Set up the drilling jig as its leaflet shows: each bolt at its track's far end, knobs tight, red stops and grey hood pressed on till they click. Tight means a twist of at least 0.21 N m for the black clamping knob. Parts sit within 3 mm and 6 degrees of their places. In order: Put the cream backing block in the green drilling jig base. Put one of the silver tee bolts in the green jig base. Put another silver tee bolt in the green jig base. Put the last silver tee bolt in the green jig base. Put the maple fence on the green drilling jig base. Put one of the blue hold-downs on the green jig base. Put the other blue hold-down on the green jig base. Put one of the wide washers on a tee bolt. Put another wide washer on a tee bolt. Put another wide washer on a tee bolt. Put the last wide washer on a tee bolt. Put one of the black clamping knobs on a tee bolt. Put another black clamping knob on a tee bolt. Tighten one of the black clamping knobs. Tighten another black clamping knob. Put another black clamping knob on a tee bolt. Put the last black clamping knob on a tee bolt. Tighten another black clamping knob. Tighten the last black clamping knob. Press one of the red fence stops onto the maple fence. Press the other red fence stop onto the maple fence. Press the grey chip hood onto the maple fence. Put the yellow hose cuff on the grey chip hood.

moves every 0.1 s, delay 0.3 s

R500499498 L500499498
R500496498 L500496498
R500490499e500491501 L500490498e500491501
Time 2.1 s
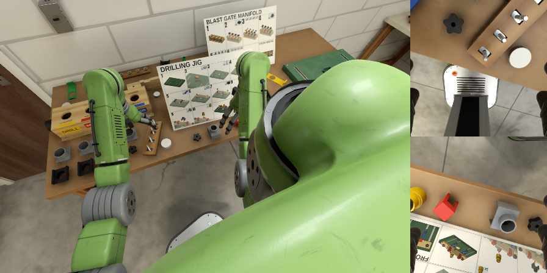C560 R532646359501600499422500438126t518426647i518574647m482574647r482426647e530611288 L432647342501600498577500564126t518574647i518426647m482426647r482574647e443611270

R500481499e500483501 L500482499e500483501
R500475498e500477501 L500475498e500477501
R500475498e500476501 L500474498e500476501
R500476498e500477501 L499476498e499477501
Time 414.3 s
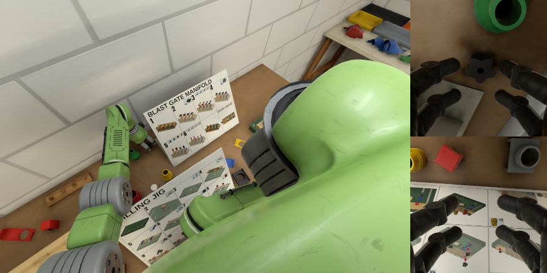C560 R498663262500600499425500434037t518473646i518527646m482526647r482474646e564625292 L425691355510599510416503554037t518527646i518473647m482473647r482526647e438614275

L499507500
L499503498
hold
hold
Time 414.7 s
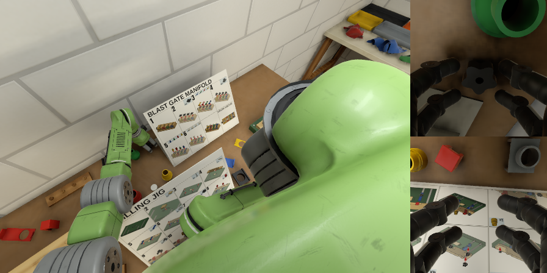C560 R498663262500600499425500434037t518473646i518527646m482526647r482474646e564625292 L425697356508599512415501553037t518527646i518473647m482473647r482526647e438614276

Lt500495500i500505500m500506500r500494500
Lt500489500i500511500m500511500r500489500
Lt500489500i500512500m500512500r500488500
Lt500497500i500502499m500502499r500498499
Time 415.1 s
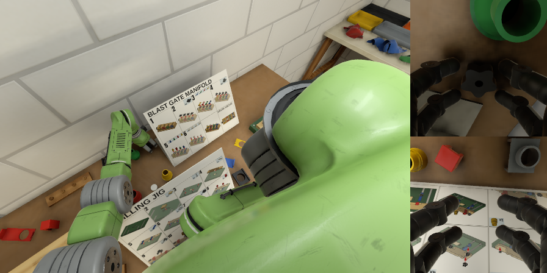C560 R498663262500600499425500434037t518473646i518527646m482526647r482474646e564625292 L425698356508599512415501553037t518527646i518473647m482474647r482526647e438615276

Lt500498499i500505498m500507498r500493498
Lt500494497i500511496m500513495r500487495
Lt500490496i500516494m500518493r500482493
Li500513495
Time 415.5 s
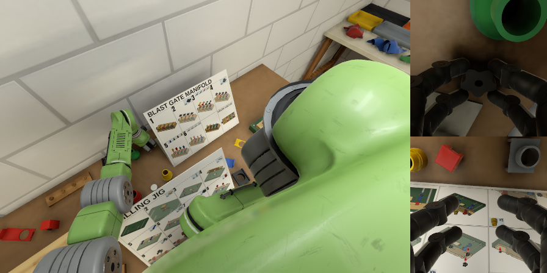C560 R498663262500600499425500434037t518473646i518527646m482526647r482474646e564625292 L425698356508599512415501553018t518517646i518483646m482481647r482518647e438615276

Lt500496499i500508497m500509497r500488496
Lt500497499m500503499r500490496
Li500509496m500501500
Li500510496
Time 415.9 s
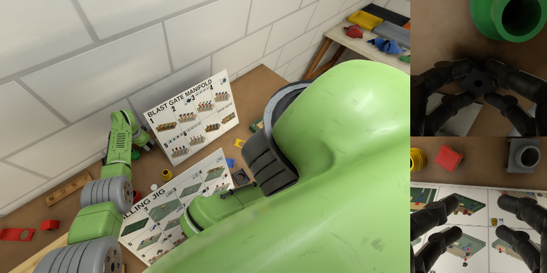C560 R498663262500600499425500434037t518473646i518527646m482526647r482474646e564625292 L425698356508599512415501553011t519513645i518486645m482491644r482513645e438615276

Li500512495
L500495499r500492497
L499487499i500511495
L498474498498500499500i500510496
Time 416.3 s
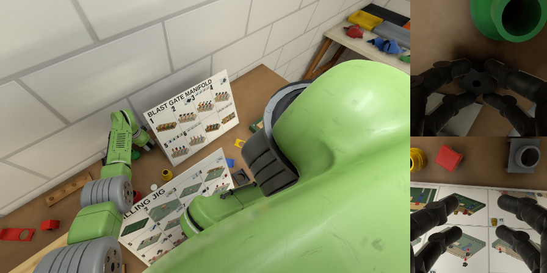C560 R498663262500600499425500434037t518473646i518527646m482526647r482474646e564625292 L425698356508599512415501553011t519512644i518485645m482490644r482513645e438615276

L496462497497501498500
L493452495496501498500t500496499i500512495m500503499r500490496
L491448492495500498500t500495498i500514494m500505498r500488495
L487448487495500498500t500494497i500516493m500507497r500486494
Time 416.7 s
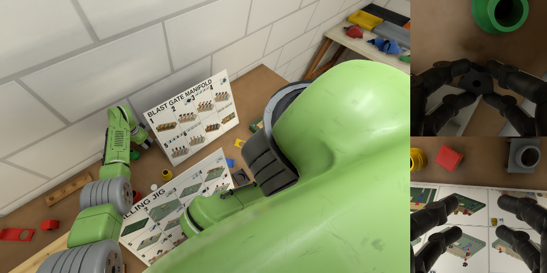C560 R498663262500600499425500434037t518473646i518527646m482526647r482474646e564625292 L424690356509599510415502553011t519512644i518485645m482490644r482513645e438614275

L481452479495501498500
L477456473494501499500t500492497i500519491m500510496r500484493
L476458470494500499500
L474463467495500498500r500484494
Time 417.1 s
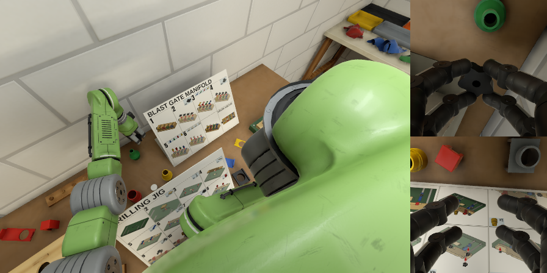C560 R498663262500600499425499434037t518473646i518527646m482526647r482474646e564625292 L420670351512599505416507553010t519511644i518485645m482491644r482512645e436610275

L470469465496500497500t499493498i500520491
L465473463496500496500e484477484
L463475461497501496500e483470482
L463479460497500496500e484470481
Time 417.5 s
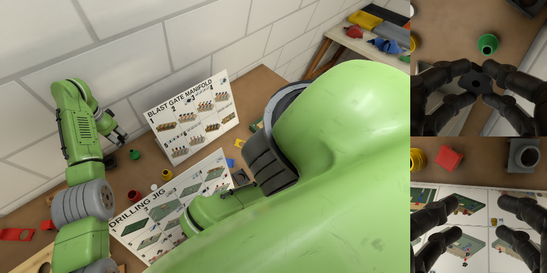C560 R498663262500600499425499434037t518473646i518527646m482526647r482474646e564625292 L409653339514599500416512553009t519510644i518485645m482491644r482512645e432605270

L463483459497499496500
L462491460497498496500
L461503460498497496500
L461512461498496496500
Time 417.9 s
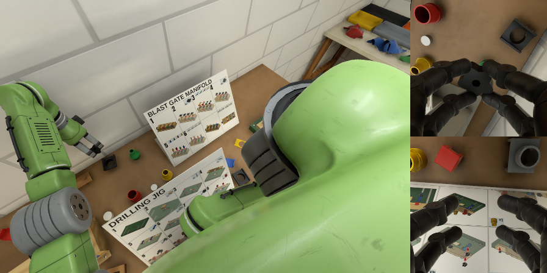C560 R498663262500600499425500434037t518473646i518527646m482526647r482474646e564625292 L395644323519598497417518552010t519511645i518485646m482491645r482512645e425595262

L461515461498495496500t499494498i500518492m500506498r500487495
L462516462499495497500t499496498i500515493m500503499r500490496
L463518462499494498500i500516493m500504499r500489496
L469523462499494500500m500503499r500490496
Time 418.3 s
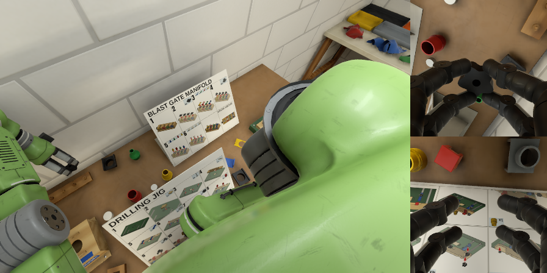C560 R498663262500600499425500434037t518473646i518527646m482526647r482474646e564625292 L379646307526597496415524547010t519511645i518485646m482491644r482512645e418592255

L478530463498493504500m500504499r500489496e498518481
L486533466498492507500t500494497i500519491m500506498r500487495e508522480
L491530471498493508500t500492497i500520490m500508497r500485494
L494524477498495507500i500521489r500484493
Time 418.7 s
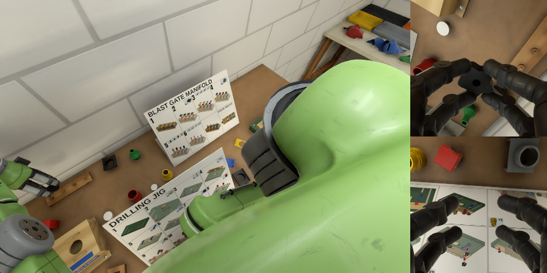C560 R499663262500600499425500434037t518473646i518527646m482526647r482474646e565625292 L365655291528596497412527539011t519512645i518485646m482490645r482512645e411595248

L496517484499496505500t499496498i500515493m501503499r501490496
L497510491499498503500
Lr501490496
L500500499500500501500
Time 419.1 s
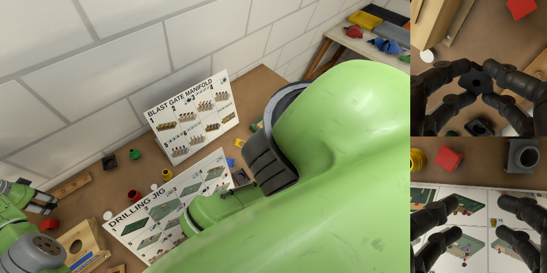C559 R498663262500600499425500434037t518473646i518527646m482526647r482474646e564625292 L360667279519598497406519530010t519511645i518485646m482491645r482512645e414605240

hold
hold
B498500500
B490500500
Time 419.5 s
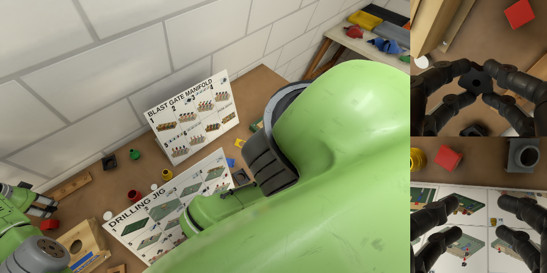C560 R499663262500600499425500434037t518473646i518527646m482526647r482474646e565625292 L359668278517598497406518529011t519512645i518485646m482490645r482512645e415606240

B480500500
B469500500
L504497495 B459500500
B450500499
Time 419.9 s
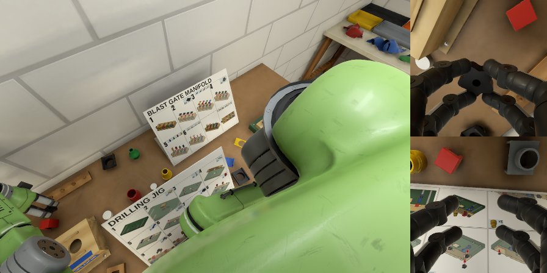C560 R499663262501600499425500434037t518473646i518527646m482526647r482474646e565625291 L360669277518598496406518529011t519512645i518485646m482490645r482512645e416606239

B443500499
B438500499
B434500500
B432500500
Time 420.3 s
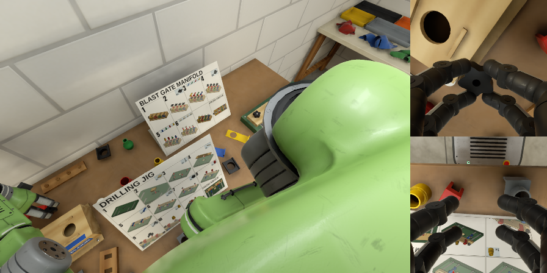C560 R499662262500600499425500434037t518473646i518527646m482526647r482474646e565625292 L360668277517598497406518529011t519512645i518485646m482490645r482512645e416606239

R500500500 B433500499
B435500499
B438500499
B444500500
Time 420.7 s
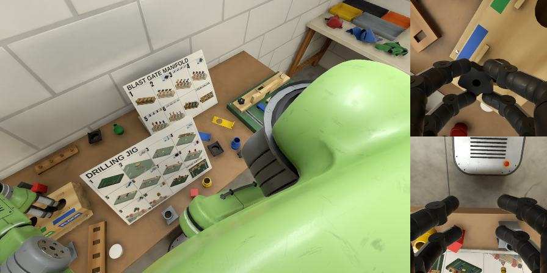C560 R499663262500600499425500434037t518473646i518527646m482526647r482474646e562625295 L359668278517598497406518529011t519512645i518485646m482490645r482512645e413606242

B451500500
B459500500
B469501499
Lm501503499r501491496 B480501500
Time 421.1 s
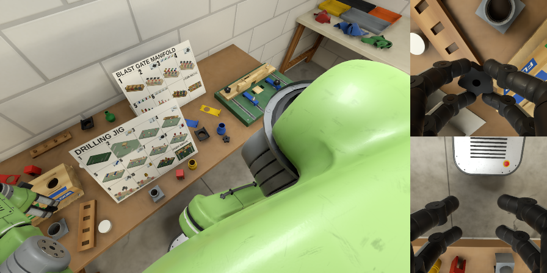C559 R498663263500600499425500434037t518473646i518527646m482526647r482474646e563625293 L359668279517598497406517529011t519512645i518485646m482490645r482512645e414606241

B491500500
Lm501503499r501490496
Lm501503500r501490497
hold
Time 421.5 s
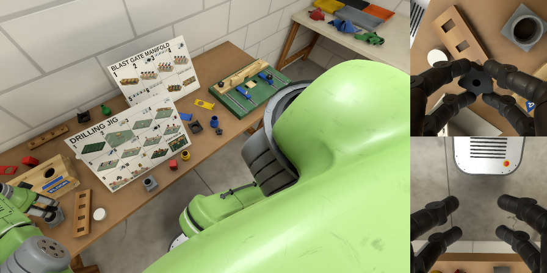C559 R498663263500600499425500434037t518473646i518527646m482526647r482474646e563625294 L359668279517599497406517529011t519512645i518485646m482490645r482512645e413606242

hold
hold
hold
hold
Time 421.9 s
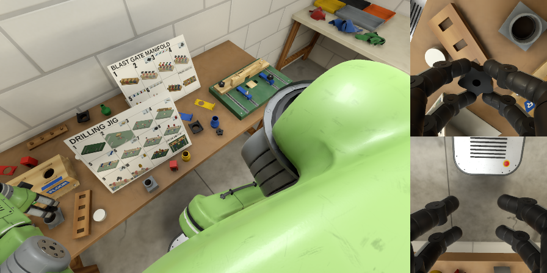C560 R499663262501600499425500434037t518473646i518527646m482526647r482474646e565625291 L359669278517598496406518529011t519512645i518485646m482491645r482512646e416606239

hold
hold
Lm501503499r501490496
L505499501500496500500
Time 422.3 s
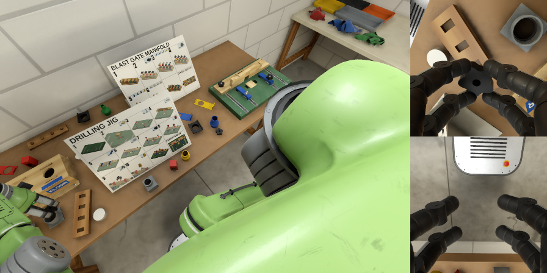C559 R498663263500600499425500434037t518473646i518527646m482526647r482474646e564625293 L359668278517598497406517529011t519512645i518485646m482491645r482512646e415606240

L515500504501486501500m501502499r501490496
L526503507502475502500m501502499r501490496
L535505511502467503500m501503499r501490496
L540506514502462503500t499495498i501518492m501505499r501489496
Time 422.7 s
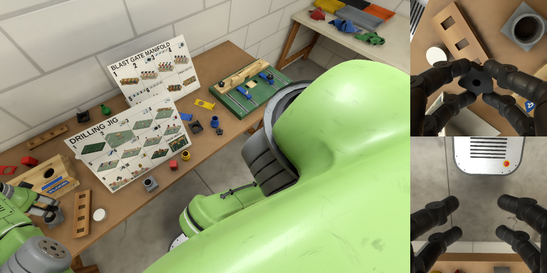C560 R499663262501600499425500434037t518473646i518527646m482526647r482474646e565625292 L362668279517599499404517521011t519512645i518485646m482491645r482512646e418607239

L542507516502459503500t499493498i501520491m501507498r501487495
L541508515501458503500t499492497i501521490m501509497r501485494
L538507512501458503500m501508497r501485494
L534505507501459503500m501508497r501485494
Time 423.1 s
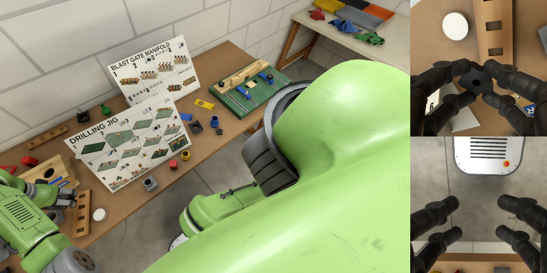C559 R498663262500600499425500434037t518473646i518527646m482526647r482474646e564625292 L375671284511599508404513477011t519512645i518485646m482490645r482512645e427615235

L529504502500459503500m501508497r501485494
L523503497499459503500i501521489m501508497r501485494
L518501492499458502500m501508497r501485494
L515500488498458502500m501508497r501485494
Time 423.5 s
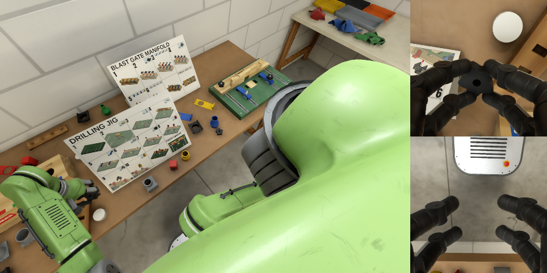C560 R498663262500600499425500434037t518473646i518527646m482526647r482474646e564625292 L392673288498599511439508421010t519512645i518485646m482491645r482512645e443626226

L513501487497459502500m501508497r501485494e509502490
L513501488497462502500i501522489m501508497r501485494e507500493
L511500489498466502500i501522489m501508497r501485494e504500495
L508501491498473501500i501522489m501508497r501485494
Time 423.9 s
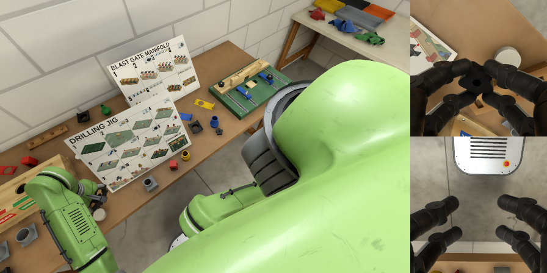C559 R498663262500600499425500434037t518473646i518527646m482526647r482474646e564625292 L398674285489599505488504401010t519512645i518486646m482491645r482512645e447628223

L505501494498481500500i501522489m501507497r501485494
L503500496499489500500i501522489m501507497r501485494
Lt499493497i501520491m501506498r501487495
L501500499t499496498i501515493m501503499r502491496
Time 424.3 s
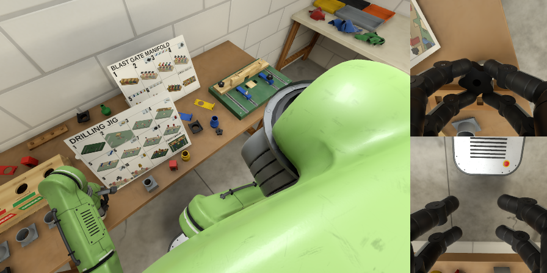C559 R498663262500600499425500434037t518473646i518527646m482526647r482474646e564625292 L403674280486599496535501406010t519512645i518486646m482491645r482512645e449629220

Lm501503499r502491496
Lm501503499r502491497
Lm501503499r502491497
Lm501503499r502491497
L500498500m501503499r502490496
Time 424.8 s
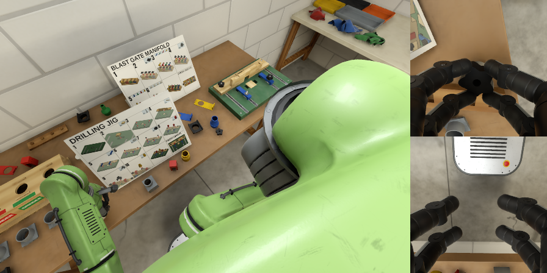C559 R498663262500600499425500434037t518473646i518527646m482526647r482474646e564625292 L403674280486599495538501408011t518512645i518486646m482490645r482512646e450629220

Lm501503499r502490496
L501499500t500495498m501503499r502490496
Lm501503499r502491497
Lm501503499r502491497
Lm501503499r502491496
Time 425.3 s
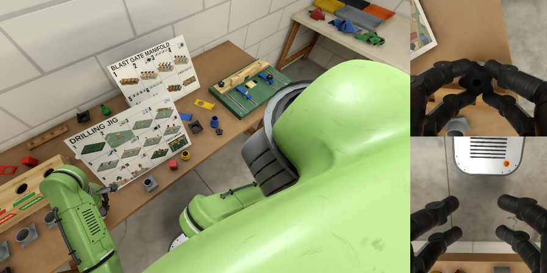C559 R498663262500600499425500434037t518473646i518527646m482526647r482474646e564625292 L403674280487599495538501408011t518512645i518486646m482490645r482512646e450629220

Lt499495498m501503499r502490496 B500495500
Lm501503499r502490496 B501485500
Lm501503499r502491497 B503473500
Lm501503499r502491497 B504462500
Lm501503499r502491497 B505453500
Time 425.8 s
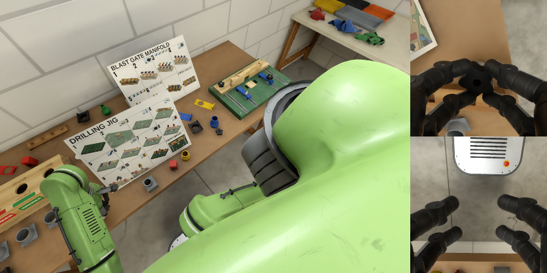C559 R498663263500600499425500434037t518473646i518527646m482526647r482474646e565625292 L404674280487599495538501408011t519512645i518486646m482490645r482512645e450629221

Lm501503499r502490496 B505447501
Lm501503499r502490496 B506443501
L499500499500499500500m501503499r502490497 B506443500
Lm501503499r502491497 B506447500
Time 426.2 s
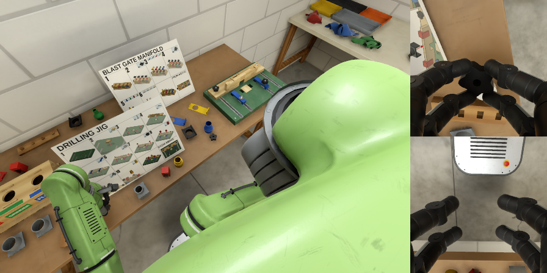C559 R499663263500600499425500434037t518473646i518527646m482526647r482474646e568625295 L404674281487599495538501408011t518512645i518486646m482490645r482512646e453629223

Lm501503499r502491497 B505452500
Lm501503499r502491496 B504460500
Lm501503499r502491496 B503471500
Lm501503499r502491496 B502483500
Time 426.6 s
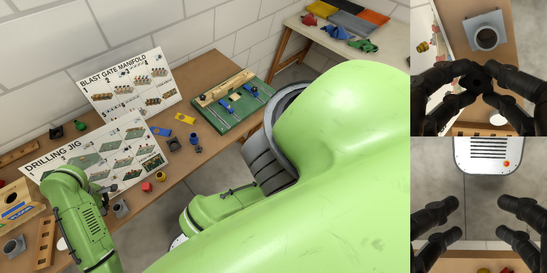C560 R498663262500600499425499434037t518473646i518527646m482526647r482474646e563625291 L403674280486599495539501408011t518512645i518486646m482490645r482512646e449629220

Lm501503499r502491497
L497500496m501503499r502491497
Lm501503499r502491497
Lm501503499r502491497
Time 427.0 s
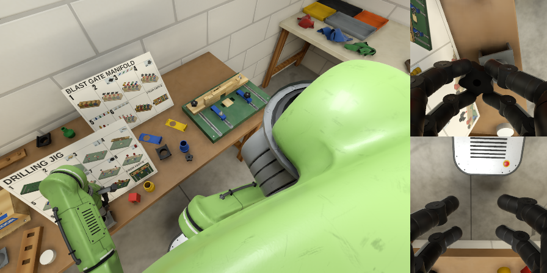C560 R497663261500600499425499434037t518473646i518527646m482526647r482474646e562625290 L402674279486599495539500408011t518512645i518486646m482490645r482512645e448629219

Lm501503499r502491497
Lm501503499r502491497
Lm501503499r502491497
Lm501503499r502491497
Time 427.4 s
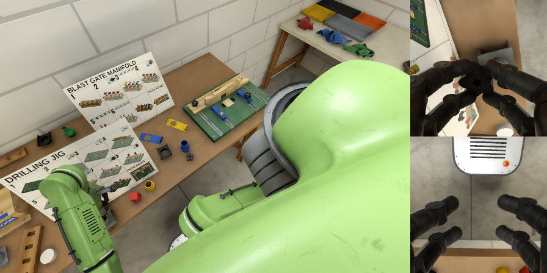C559 R499663263501600499425500434037t518473646i518527646m482526647r482474646e565625293 L404674281487599495539501408011t518512645i518486646m482490645r482512646e451629221

Lm501503499r502491497
Lm501503499r502491497
R499500500 Lm501503499r502491497
R498502511 Lm501503499r502491497
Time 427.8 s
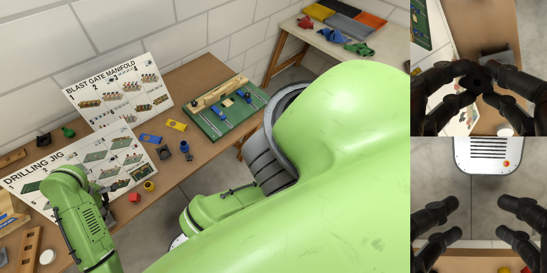C560 R498663262500600499425499434037t518473646i518527646m482526647r482474646e564625292 L403674280486599495539501408011t518512645i518486646m482490645r482512646e449629220

R495505527 Lm501503499r502491497
R491508542 Lm501503499r502491497
R489510552 Lm501503499r502491497
R486510559 Lm501503499r502491497
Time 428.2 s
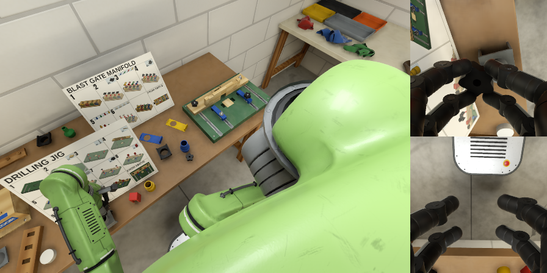C559 R498663264500600499425500434037t518473646i518527646m482526647r482474646e566625290 L403674280487599495539501408011t518512645i518486646m482490645r482512646e450629221

R483510562 Lm501503499r502491497
R483510564 Lm501503499r502491496
R484511565 Lm501503499r502491496
R484511565 Lm501503499r502491497
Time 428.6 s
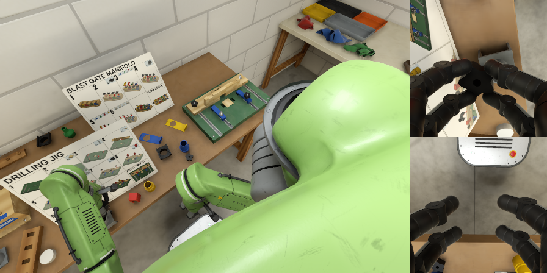C559 R493667285501600498425499434037t518473646i518527646m482526647r482474646e563625269 L403674280486599495539501408011t518512645i518486646m482490645r482512646e449629220

R485512564 Lm501503499r502491497
R486512563 Lm501503499r502491497
R486512562502500500500 Lm501503499r502491497
R489520547 Lm501503499r502491497
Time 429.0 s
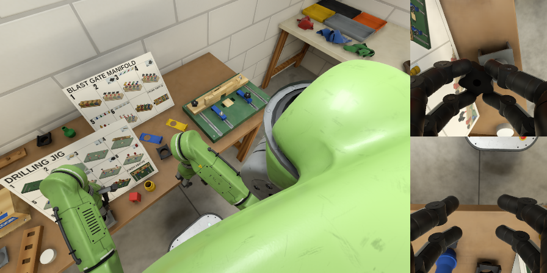C559 R486672312501600498425499434037t518473646i518527646m482526647r482474646e543629267 L404674280487599495539501408011t518512645i518486646m482490645r482512645e450629221

R492530528 Lm501503499r502491497
R497529512 Lm501503499r502491497
R500521504 Lm501503499r502491497
R501511500 Lm501503499r502491497
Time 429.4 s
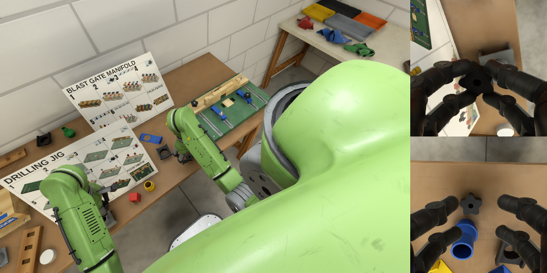C560 R481679336501600498425499434037t518473646i518527646m482526647r482474646e528632280 L403674280487599495539501408011t518512645i518486646m482490645r482512646e450629220

R501504499 Lm501503499r502491497
Lm501503499r502491497
R500500499 Lm501503499r502491497
Lm501503499r502491497
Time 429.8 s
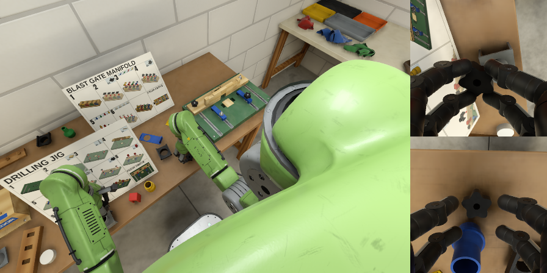C560 R480689339501600499425500434037t518473646i518527646m482526647r482474646e527635281 L404674280487599495539501408011t518512645i518486646m482490645r482512646e450629220

Lm501503499r502491497
Lm501503499r502491497
Lm501503499r502491497
Lm501503499r502491497
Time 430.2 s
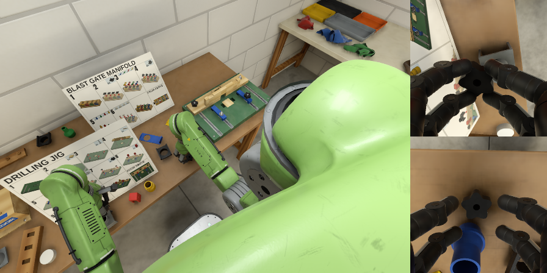C560 R480689339501600499425500434037t518473646i518527646m482526647r482474646e527635281 L403674280487599495539501408011t518512645i518486646m482490645r482512646e450629220

R501499499 Lr502491497
Lr502491497
Lr502491497
Lr502491497
Lr502491497
R501503500 Lr502491497
R501513501 Lr502491497
R502520501 Lr502491497
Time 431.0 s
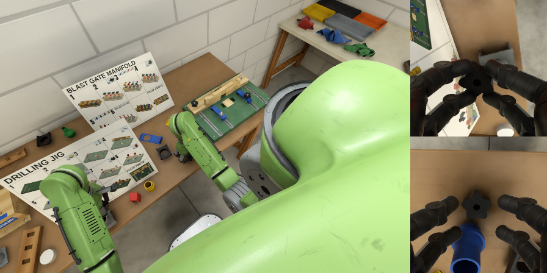C560 R480689339501600499425500434037t518473646i518527646m482526647r482474646e527635281 L404674280487599495539501408011t518512645i518486646m482490645r482512646e450629220

R501518501 Lr502491497
R501511500 Lr502491497
R501505499 Lr502491497
Lr502491497
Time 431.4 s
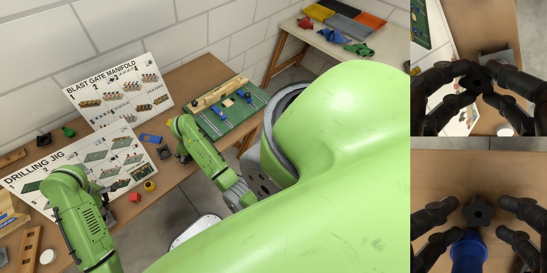C560 R480695340501600499425500434037t518473646i518527646m482526647r482474646e527637281 L403674280487599495539501408011t518512645i518486646m482490645r482512646e450629220

Lr502491497
Rt500504500i500496500m500496500r500504500 Lr502491497
R500499499t500510500i500491500m500490500r500510500 Lr502491497
Rt500511500i500489500m500488500r500511500 Lr502491497
Rt500510500i500489500m500490500r500511500 Lr502491497
